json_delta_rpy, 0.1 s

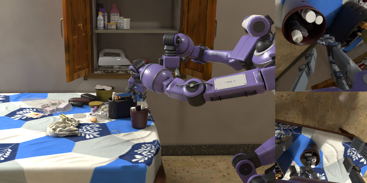R 534 -276 817, 0 0 -100, 0 100 0, 128. L 686 -323 747, -9 -63 -77, 84 -46 29, 26. Camera 781 1307 1201, -5 -97 -25, -100 5 1

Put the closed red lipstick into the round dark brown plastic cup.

{"right": {"position": {"x": 0.0, "y": -0.1, "z": 0.0}}, "left": {"position": {"x": 5.8, "y": 10.3, "z": 10.4}, "rotation": {"roll": -0.8, "pitch": 0.2, "yaw": 2.3}, "grip": 0.52}}
